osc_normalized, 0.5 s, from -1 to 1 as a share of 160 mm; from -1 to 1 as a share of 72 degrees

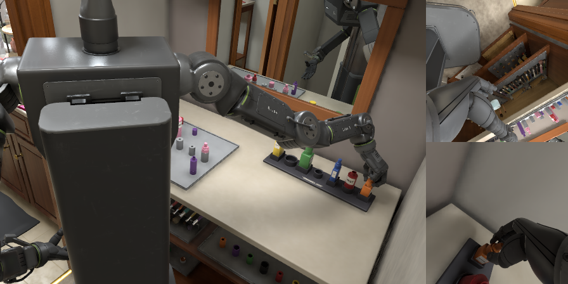R 74 -808 908, 0 1 -100, -85 -53 0, 15, tips 13 25 105, 21 52 106, 4 53 105, -9 36 47, -18 35 43. L 146 114 815, 64 -73 22, -5 25 97, 81, tips 13 10 103, 18 -89 104, 3 -90 105, -11 -90 102, -24 -88 86. Base. Camera -620 -2 1621, 78 -28 -56, -28 -96 8

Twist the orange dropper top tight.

[0.007, 0.008, -0.018, 0.001, -0.001, 0.247, 0.59, -0.026, -0.120, 0.038, 0.013, 0.075, 0.024, -0.005, 0.045, 0.012, 0.000, 0.000, 0.000, 0.000, 0.000, 0.000, 0.000, 0.000, 0.000, 0.000, 0.000, 0.000, -1.00, 0.000, 0.000, 0.000, 0.000, 0.000, 0.000, 0.000, 0.000, 0.000, 0.000, 0.000, 0.000, 0.000, 0.000, 0.000, 0.000, 0.000, 0.000]
